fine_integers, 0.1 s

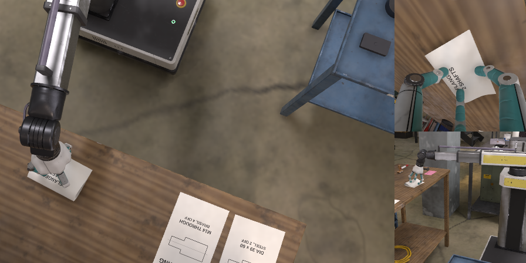R 199 -816 140, -2 -36 -93, 90 40 -17, 56, tips 0 -34 147, 34 20 146, -29 17 147. Camera 559 -707 1263, -4 12 -99, 93 36 1
19894,-81589,13968,15613,24784,-4724,5573,0,-3428,14671,3445,1984,14585,-2901,1690,14659

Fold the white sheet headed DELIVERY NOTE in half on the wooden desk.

19926,-82063,14479,15550,24474,-5394,8128,0,-4528,14671,5244,2984,14385,-3901,2290,14659
